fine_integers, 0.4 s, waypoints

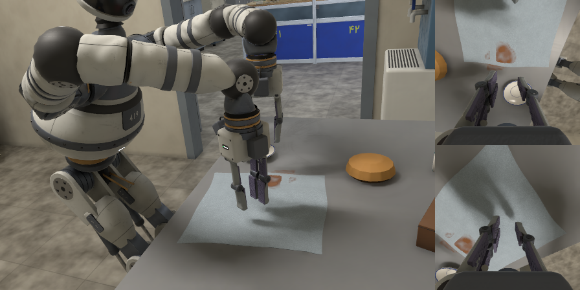R 495 -237 49, 0 0 -100, -55 -84 -1, 30. L 480 -56 104, -1 0 -100, -98 -19 1, 40. Camera 705 -815 446, -38 83 -42, 92 36 -12
49455,-23737,4947,-30047,8998,-39,3028,47972,-5624,10436,24168,-19886,-127,4024

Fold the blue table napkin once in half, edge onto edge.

50369,-27953,4793,-26763,16448,-54,3030,48645,-9001,6314,23392,-20805,85,2975
